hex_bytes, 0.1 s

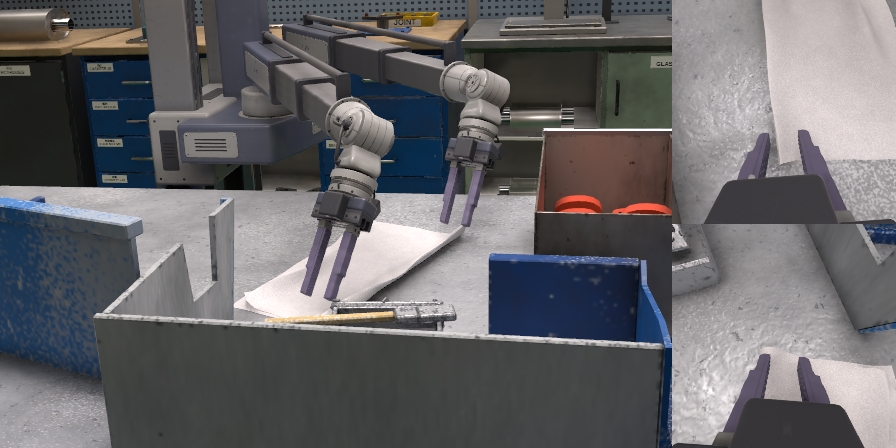R -48 501 1223, -34 80 -49, -83 -1 56, 29. L 182 509 1539, -30 84 -45, -83 0 56, 30. Camera 550, -2 31 95, 100 5 0

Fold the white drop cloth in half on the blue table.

7FE7EE80780A7FB804A308037FC802800800800A10
